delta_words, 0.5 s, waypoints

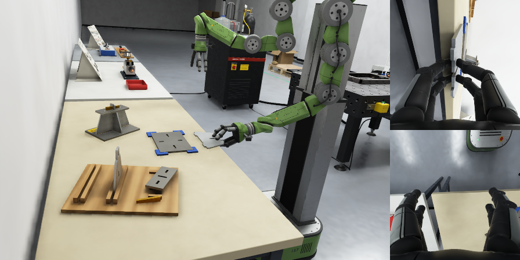R 43 303 1759, 0 100 0, 31 0 -95, 126, tips 18 -74 147, 18 74 147, -18 74 147, -18 -74 147. L 140 534 1258, -92 21 -32, -20 -98 -7, 0, tips 19 7 146, 18 -8 147, -18 -8 147, -18 8 145. Base. Camera 539, 3 37 93, 100 -8 0

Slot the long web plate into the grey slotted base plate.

R right 0 L left 3 up 16 near 2 tipaway 1 tipright 1t500477487i500535476m500535476r500468479 B500500500
